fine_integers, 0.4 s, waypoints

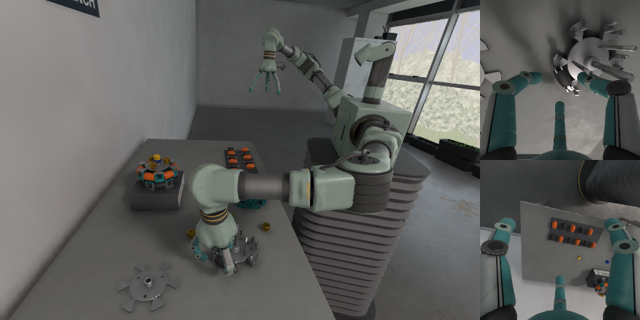R 450 -290 365, 0 -1 -100, 0 100 -1, 142, tips 0 -82 147, 71 41 147, -71 41 147. L 447 543 50, -6 -18 -98, -34 -92 19, 63, tips 0 40 147, 34 -20 146, -34 -20 146. Base. Camera 343 962 513, 15 -90 -41, -98 -20 7
45040,-29007,36543,-11,31389,-122,14210,0,-8183,14668,7069,4081,14674,-7071,4080,14674,44673,54324,4952,29034,-5248,-454,6277,0,3955,14667,3412,-2004,14649,-3370,-1970,14627,0,0,0

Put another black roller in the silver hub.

44995,-29064,36538,-5,31386,-101,14210,0,-8180,14669,7067,4080,14675,-7068,4078,14675,45003,51963,11520,29188,-4855,-460,6302,0,3933,14663,3512,-2020,14689,-3401,-1935,14589,9,-5,-5
